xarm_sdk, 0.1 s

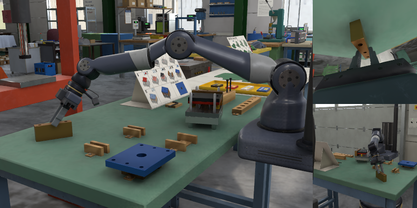R 750 388 911, 31 51 -80, -85 52 0, 26. Base. Camera -176 1190 1252, 52 -82 -23, -85 -53 -1
arm.set_servo_cartesian([749.7, 388.1, 911.0, 179.9, 37.1, -121.7])
arm.set_gripper_position(199)
base.move(0.0, 0.0, 0.0)

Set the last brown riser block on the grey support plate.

arm.set_servo_cartesian([750.1, 388.7, 918.5, 180.0, 37.1, -121.7])
arm.set_gripper_position(0)
base.move(0.1, 0.0, 0.0)
